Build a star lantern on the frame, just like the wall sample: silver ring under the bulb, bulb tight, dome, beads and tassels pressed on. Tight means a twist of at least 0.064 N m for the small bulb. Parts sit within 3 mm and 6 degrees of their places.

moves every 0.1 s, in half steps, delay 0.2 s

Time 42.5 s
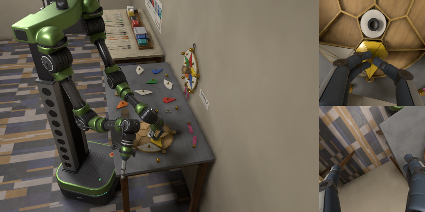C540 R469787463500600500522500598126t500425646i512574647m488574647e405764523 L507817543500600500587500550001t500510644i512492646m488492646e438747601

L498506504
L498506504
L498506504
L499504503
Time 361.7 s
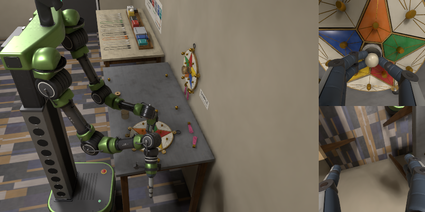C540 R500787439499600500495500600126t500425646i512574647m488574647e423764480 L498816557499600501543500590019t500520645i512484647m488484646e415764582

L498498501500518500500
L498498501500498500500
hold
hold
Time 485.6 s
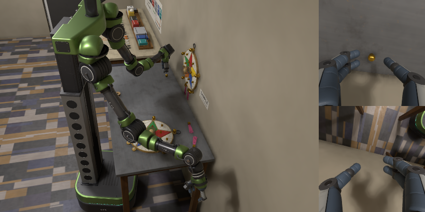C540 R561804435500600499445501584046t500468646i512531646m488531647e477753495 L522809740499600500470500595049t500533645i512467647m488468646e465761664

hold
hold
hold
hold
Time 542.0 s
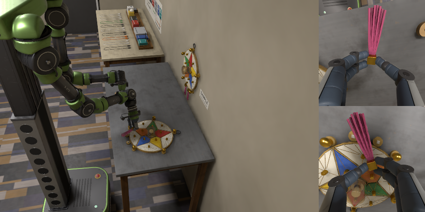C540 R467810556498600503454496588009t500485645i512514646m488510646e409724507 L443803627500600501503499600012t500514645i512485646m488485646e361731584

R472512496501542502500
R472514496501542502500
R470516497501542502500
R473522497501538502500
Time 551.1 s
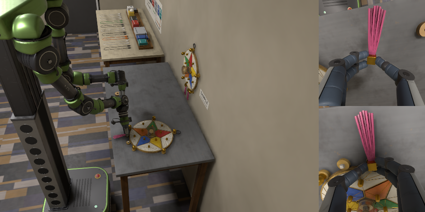C540 R457823555509600502476500597013t500485645i512515647m488515646e406724509 L443803627500600501503499600012t500514645i512485646m488485646e361731584

R499498498499500505500
R500498500499500510500
R502498499497500514500
R502498499497500514500
hold
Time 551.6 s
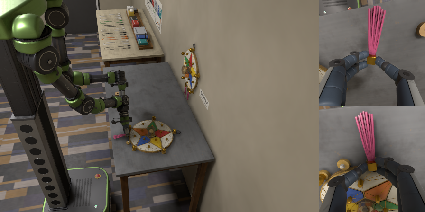C540 R457823556504600501476500597013t500485645i512515647m488515646e408722511 L443803627500600501503499600012t500514645i512485646m488485646e361731584

R499498498499500505500
hold
hold
hold
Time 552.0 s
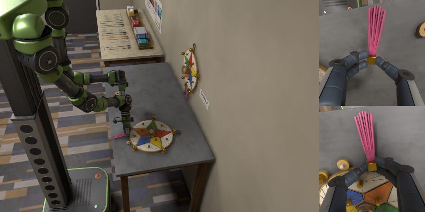C540 R457822556500600500476500597013t500485645i512515647m488515646e410721513 L443803627500600501503499600012t500514645i512485646m488485646e361731584

R499500498500510500500 Li500512496m500512496
R499500498500518500500
hold
hold
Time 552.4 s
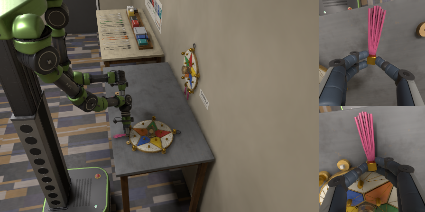C540 R457823556499600500481500598013t500485645i512515647m488515646e411720514 L443803627500600501503499600012t500514645i512485646m488485646e361731584

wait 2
R499500498
R499504498
R499506498
R497508499
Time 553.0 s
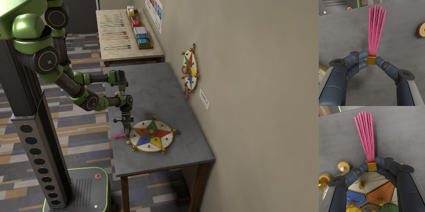C540 R457823556499600500484500599013t500485645i512515647m488515646e412720515 L443803627500600501503499600012t500514645i512485647m488485646e361731584

R497508499t500510496i500490496m500492497
Rt500512495i500489495m500491496
Rt500513494i500488495m500490496
Rm500490497
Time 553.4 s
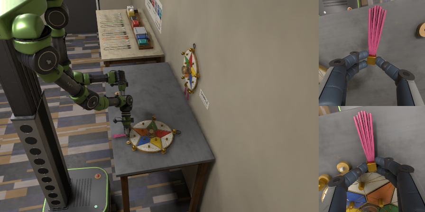C540 R457823556499600500484500599012t500485645i512514646m488515646e413719516 L443803627500600501503499600012t500514645i512485647m488485646e361731584

Rt500513495m500491497
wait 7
R498502497
R498500497
R498498497
R498496497
R498496497
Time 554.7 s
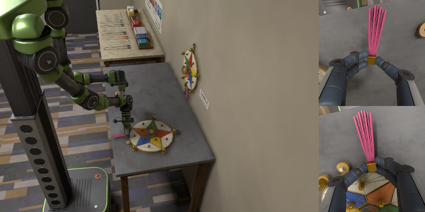C540 R457823556499600500484500599012t500485644i512514646m488514646e412719515 L443803627500600501503499600012t500514645i512485647m488485646e361731584

R496494498t500511496i500490496m500492497
Rt500508497i500491497m500494498 Lt500487495i500512495
hold
Rt500510497m500493498
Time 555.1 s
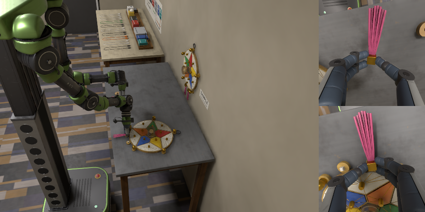C540 R457823556499600500484500599012t500485644i512514646m488515646e412720515 L443803628500600501503499600012t500514645i512485647m488485646e361731584

R497496499t500511496i500489496m500491497
R497494499t500513495i500488495m500490496
hold
R499494498
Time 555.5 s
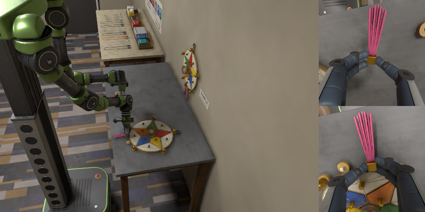C540 R457823556499600500484500599012t500485645i512514646m488515646e412720515 L443803627500600501503499600012t500514645i512485646m488485646e361731584

hold
hold
Rt500509497i500491497m500494498
hold
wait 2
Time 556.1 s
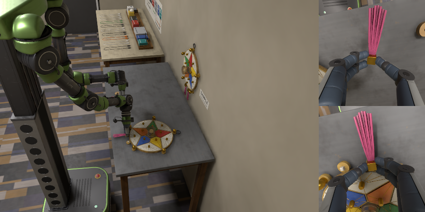C540 R457823556499600500484500599013t500485645i512514647m488515646e412720514 L443803627500600501503499600012t500514645i512485646m488485646e361731584

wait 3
R499496498
R499494498
hold
hold
R496496498
hold
hold
Rt500510496m500492497
Rt500511496i500489496m500491497
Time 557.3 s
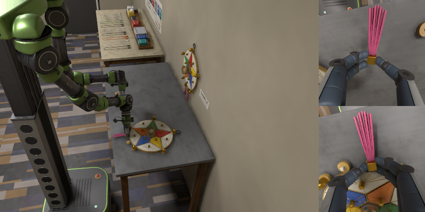C540 R457822556499600500484500599013t500485645i512514647m488515646e411720514 L443803627500600501503499600012t500514645i512485646m488485646e361731584

Rt500513494i500488495m500490496
hold
Ri500488495m500490496
R499498498
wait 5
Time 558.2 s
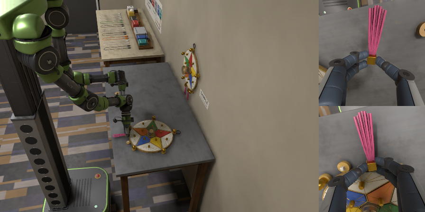C540 R457822556499600500484500599012t500485645i512514647m488515646e411720514 L443803627500600501503499600012t500514645i512485646m488485646e361731584

Rt500508497i500491497m500493498
R499496498
R499494498
hold
hold
hold
R499494498
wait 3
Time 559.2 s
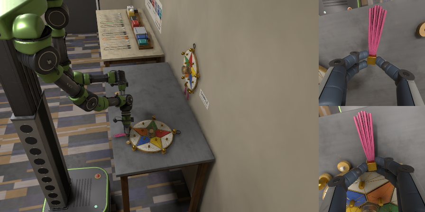C540 R457822556499600500484500599012t500485645i512514647m488515646e411720514 L443803627500600501503499600012t500514645i512485646m488485646e361731584

R497496499t500510496i500490496m500492497
Rt500512495i500488495m500491496
Rt500513495i500487495m500490496
hold
Ri500488495
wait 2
R498500497
R498502497t500510496i500491496m500493497
R498502497t500503499i500497499m500497499
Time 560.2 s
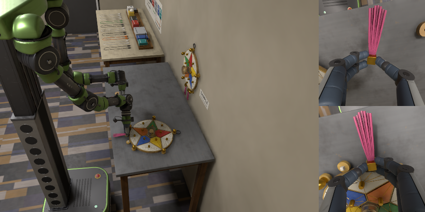C540 R457822556499600500484500599012t500485645i512514647m488514646e411720514 L443803627500600501503499600012t500514645i512485646m488485646e361731584

Rt500499500i500501500m500501500
Rt500498500i500502500m500502500
Rt500497500i500503500m500503500
Rt500496500i500504500m500504500
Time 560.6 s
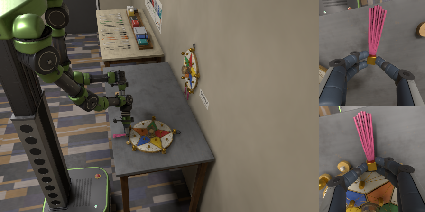C540 R457822556499600500484500599016t500483645i512516647m488516646e411720514 L443803627500600501503499600012t500514645i512485646m488485646e361731584

Rt500495500i500505500m500504500
hold
Rt500498500m500502500
hold
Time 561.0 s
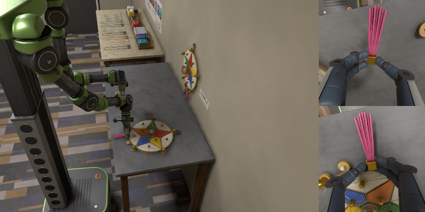C540 R457822555499600500484500599024t500478645i512520647m488520646e411720514 L443803627500600501503499600012t500514645i512485646m488485646e361731584

Rm500501500
R499498498
R499496498t500499500i500501500m500501500
R500488500m500501500
R497478499t500498500i500502500m500502500
R497464499
R496456498
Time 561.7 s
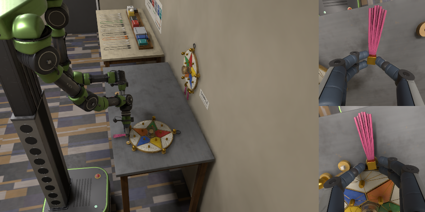C540 R457821556499600500484500599028t500477645i512522647m488522647e411721513 L443803627500600501503499600012t500514645i512485646m488485646e361731584

R496466498
R496480498
hold
hold
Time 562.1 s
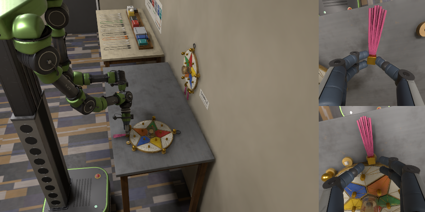C540 R457815556499600500484500599030t500476645i512523647m488523647e408723510 L443803627500600501503499600012t500514645i512485646m488485646e361731584

hold
hold
hold
R500488493
R501480486
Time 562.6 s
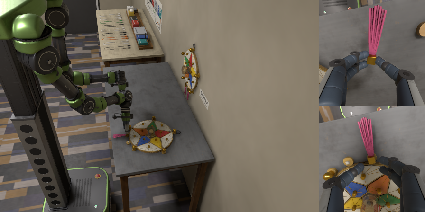C540 R457815556499600500484500599030t500476645i512523647m488523647e408723510 L443803627500600501503499600012t500514645i512485646m488485646e361731584

R504476463500498500500
R506478440500496500500
R507484414500496500500
R509488397500494500500
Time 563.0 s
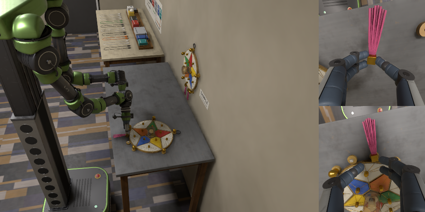C540 R458811551499600500483500599030t500476645i512523647m488523647e405725504 L443803628500600501503499600012t500514645i512485646m488485646e361731584

R512492386500494500500
R516492381499494498500
R517494380499494498500
R516494381499492498500
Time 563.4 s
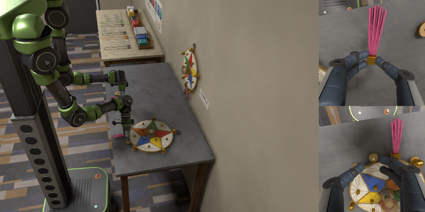C540 R460809530499600500479500598030t500476645i512523647m488523647e398730491 L443803627500600501503499600012t500514645i512485646m488485646e361731584

R513494385
R512492386499494498500
R513492388499494498500
R513492385499492498500
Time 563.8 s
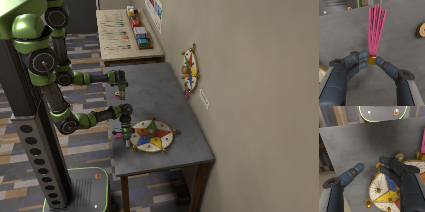C540 R463808510499600500475500597030t500476645i512523647m488523647e390731481 L443803627500600501503499600012t500514645i512485646m488485646e361731584

R514494387499492498500
R514496387499494498500
R514494387499494498500
R514492387499494498500
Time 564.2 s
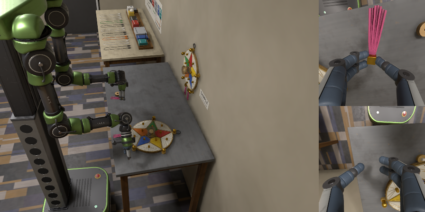C540 R466808490499600500471499596030t500476645i512523647m488523647e383732477 L443803627500600501503499600012t500514645i512485646m488485646e361731584

R513490385499494498500
R513492385499494498500
R511490382497494499500
R507490382497492499500
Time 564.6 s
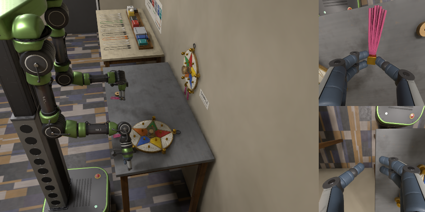C540 R469806471500600501468499595030t500476645i512523647m488523647e380731477 L443803627500600501503499600012t500514645i512485646m488485646e361731584

R506488385
R508490393499494498500
R511492410499494498500
R511496428
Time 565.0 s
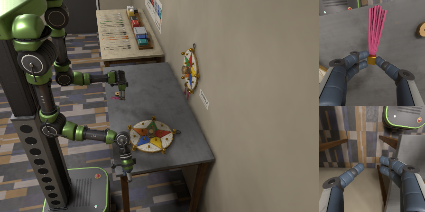C540 R470805451500600501464499593030t500476645i512523647m488523647e380731478 L443803627500600501503499600012t500514645i512485646m488485646e361731584

R510498446
R508498458497498499500
R505498469
R501498478
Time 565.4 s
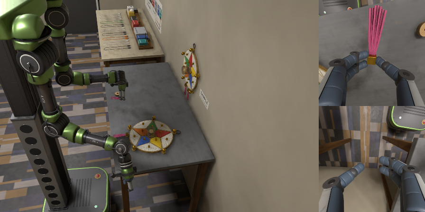C540 R472804442500600500462500593030t500476645i512523647m488523647e383732478 L443803627500600501503499600012t500514645i512485646m488485646e361731584

R499498487500498500500
hold
hold
hold
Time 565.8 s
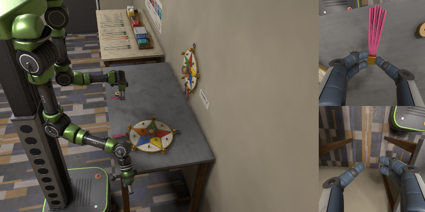C540 R472804439500600500461500592030t500476645i512523647m488523647e384732478 L443803627500600501503499600012t500514645i512485646m488485646e361731584

hold
hold
R499500503
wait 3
L502500485500498500500
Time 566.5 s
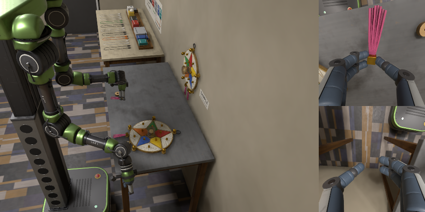C540 R472804440500600500461500592030t500476645i512523647m488523647e384732478 L443803627500600501503499600012t500514645i512485646m488485646e361731584

L506502466
L511506444500494500500
L513508427500494500500
L514510415500492500500
L517512406500492500500
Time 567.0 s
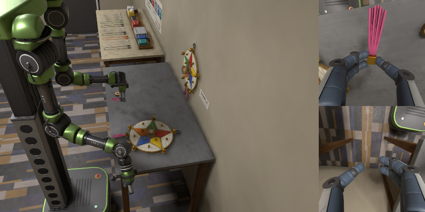C540 R472804440500600500461500592030t500476645i512523647m488523647e384732478 L445804619500600501500499600012t500514645i512485646m488485646e362731585

L516512405497490499500
L517510404497490499500
L517510404497490499500
L521512402498492501500
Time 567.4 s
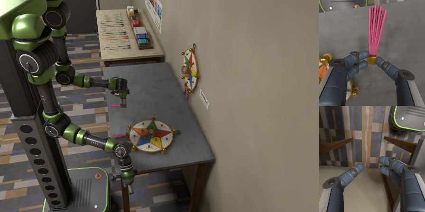C540 R472804440500600500461500592030t500476645i512523647m488523647e384732478 L447806605500600501496499600012t500514645i512485646m488485646e365732587

L518512401498492501500i500513494
L516512402498490501500
L516512402498490501500
L518512401498490501500
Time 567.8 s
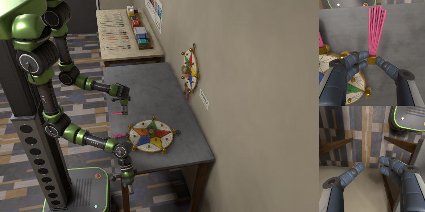C540 R472804440500600500461500592030t500476645i512523647m488523647e384732478 L451809586500600501489499599012t500514645i512486646m488485646e372732586

L519510403497492499500
L519508403497492499500
L517506404498490501500
L516506402500490500500
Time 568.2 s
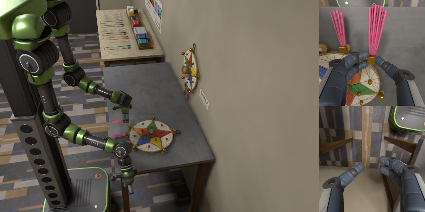C540 R472804440500600500461500592030t500476645i512523647m488523647e384732478 L454810571500600501485499599012t500514645i512486646m488485646e381731582

L518506401500490500500
L518506401498492501500
L518510408498492501500
L515514419498492501500
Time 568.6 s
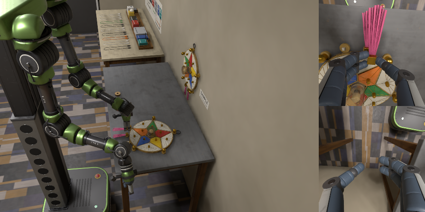C540 R472804440500600500461500592030t500476645i512523647m488523647e384732478 L458812552500600501478499598012t500514645i512486646m488485646e391728574

L510520438
L507524456497496499500
L505526476
L502524492i500512495
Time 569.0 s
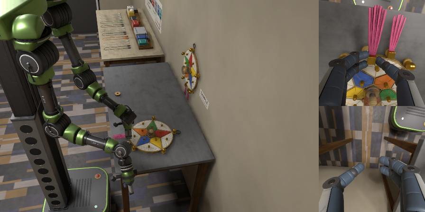C540 R472804439500600500461500592030t500476645i512523647m488523647e384732478 L460815540499600501475499597012t500514645i512486646m488485646e400724566

L500516500
hold
hold
hold
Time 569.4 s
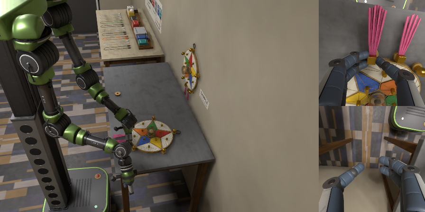C540 R472804439500600500461500592030t500476645i512523647m488523647e384732478 L461819538499600500474500597012t500514645i512486646m488485646e403722564

hold
L499500505
L499500510
L500502512
hold
L499504505
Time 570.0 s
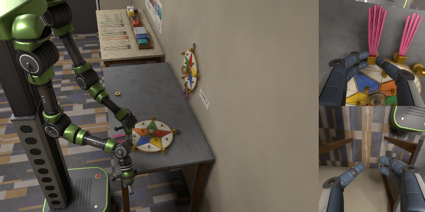C540 R472804439500600500461500592030t500476645i512523647m488523647e384732478 L461819539499600500474500597012t500514645i512486646m488485646e403723565

hold
L497502502
hold
hold
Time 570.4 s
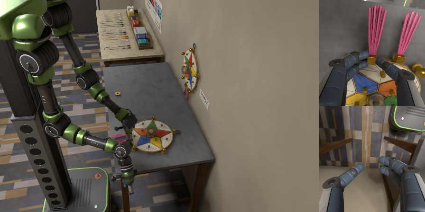C540 R472804439500600500461500592030t500476645i512523647m488523647e384732478 L461820540499600500474500597012t500514645i512486646m488485646e403723565

L497500499
L497502499
L497502499
L497502499
hold
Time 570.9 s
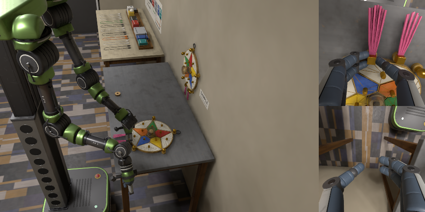C540 R472804439500600500461500592030t500476645i512523647m488523647e384732478 L461820539499600500474500597012t500514645i512486646m488485646e403722564

L496500500
hold
hold
hold
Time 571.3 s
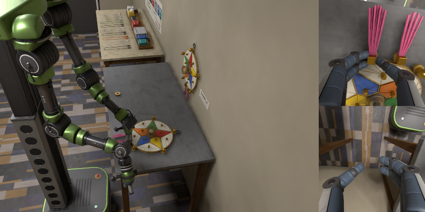C540 R472804439500600500461500592030t500476645i512523647m488523647e384732478 L461820539499600500474500597012t500514645i512486646m488485646e403722564

Li500511496m500512495
hold
hold
hold
L498500501
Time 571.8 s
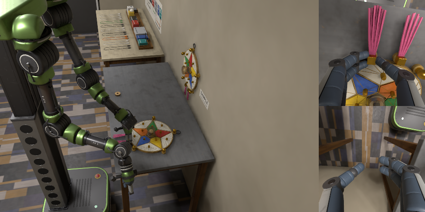C540 R472804439500600500461500592030t500476645i512523647m488523647e384732478 L461821539499600500474500597012t500514645i512486646m488486646e403722564

hold
L498502501
hold
L498502501
hold
L497502502
hold
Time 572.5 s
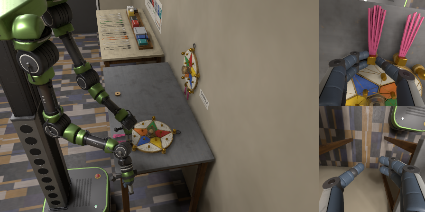C540 R472804439500600500461500592030t500476645i512523647m488523647e384732478 L461821539499600500474500597012t500514645i512486646m488486646e403722564

L498502501
L498502501
hold
L498502501
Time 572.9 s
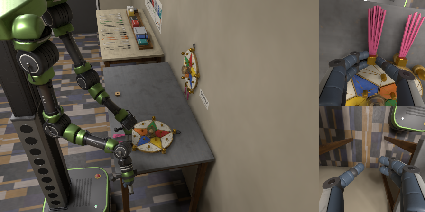C540 R472804439500600500461500592030t500476645i512523647m488523647e384732478 L461822539499600500474500597012t500514645i512486646m488486646e404722564

hold
L498502501
L498502501
L498502504
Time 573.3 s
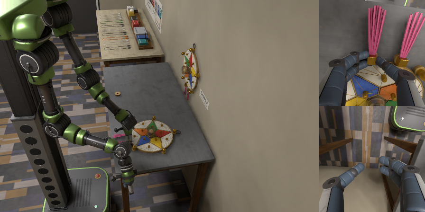C540 R472804439500600500461500592030t500476645i512523647m488523647e384732478 L461822539499600500474500597012t500514645i512486646m488486646e404722563

L498502504
L498502504
L498504501
hold
